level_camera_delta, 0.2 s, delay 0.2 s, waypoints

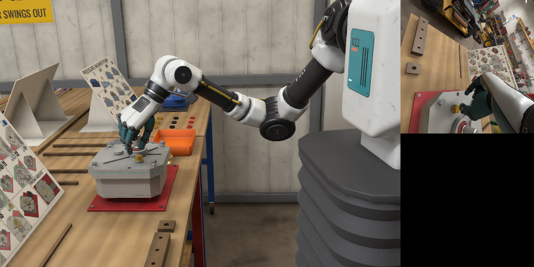R -187 389 1039, -22 95 23, -67 3 -75, 12, tips 15 28 124, 15 66 126, 7 43 74, -10 40 64, -21 39 59. Base. Camera 1442, -1 32 95, 100 4 0

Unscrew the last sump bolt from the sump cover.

R463501503482574492501t500500500i499500500m500500500r500500501l500500500 B500500500
